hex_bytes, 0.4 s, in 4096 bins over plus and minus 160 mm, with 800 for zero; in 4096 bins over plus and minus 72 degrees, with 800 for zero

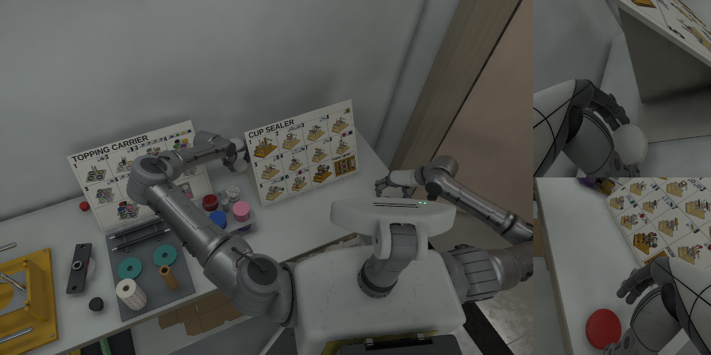R 446 1151 745, -1 100 1, -91 -1 41, 66, tips 12 10 134, 26 92 135, 7 92 135, -10 43 71. L -111 1145 899, 5 100 0, -69 4 -72, 55, tips 12 -11 134, 26 -81 136, 7 -82 135, -11 -44 68. Base. Camera 1203, -1 81 59, 100 1 0

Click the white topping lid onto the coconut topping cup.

8048037FD8008008005E0800800800800800800800800800800800800901AA052D7FA7EF8E99DF800800800800800800800800800800800800800800800
